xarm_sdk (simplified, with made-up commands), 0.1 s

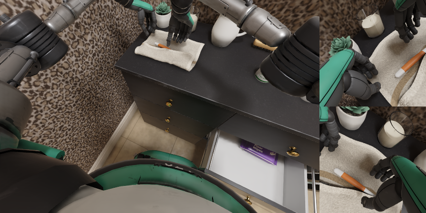R 621 93 903, -22 22 -95, 92 -28 -28, 50, tips 15 14 125, 21 79 126, 4 80 125, -13 79 122, -28 80 109. L 680 215 893, -13 -16 -98, -78 63 1, 15, tips 15 -32 125, 21 -62 126, 4 -62 125, -12 -62 122, -27 -65 109. Base. Head 14 55. Camera 132 18 1249, 42 14 -89, 24 -97 -4
right.set_servo_cartesian([621.0, 93.5, 902.5, -163.8, -7.9, 70.5])
right.set_gripper_position(446)
right.move_thumb(15.5, 13.8, 124.8)
right.move_index(20.7, 78.7, 125.5)
right.move_middle(3.9, 79.7, 125.4)
right.move_ring(-12.5, 79.1, 121.6)
right.move_little(-27.8, 80.4, 109.2)
left.set_servo_cartesian([680.5, 214.9, 892.6, 179.7, -11.9, -129.1])
left.set_gripper_position(136)
left.move_thumb(14.8, -31.6, 124.5)
left.move_index(20.9, -62.0, 125.7)
left.move_middle(3.8, -61.9, 125.4)
left.move_ring(-12.2, -62.2, 121.7)
left.move_little(-27.5, -64.7, 109.4)
base.move(0.0, 0.0, 0.0)
head.move(13.9, 55.1)

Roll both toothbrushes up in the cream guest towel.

right.set_servo_cartesian([625.6, 97.7, 886.0, -164.1, -8.0, 70.4])
right.set_gripper_position(416)
right.move_thumb(15.5, 14.8, 124.8)
right.move_index(20.7, 77.5, 124.7)
right.move_middle(3.9, 77.7, 125.3)
right.move_ring(-12.6, 78.3, 121.6)
right.move_little(-27.8, 80.1, 109.2)
left.set_servo_cartesian([691.4, 209.4, 875.1, 179.9, -11.6, -130.8])
left.set_gripper_position(138)
left.move_thumb(15.0, -31.4, 124.5)
left.move_index(20.9, -62.4, 125.7)
left.move_middle(3.8, -62.1, 125.3)
left.move_little(-27.4, -64.8, 109.4)
head.move(13.8, 54.9)
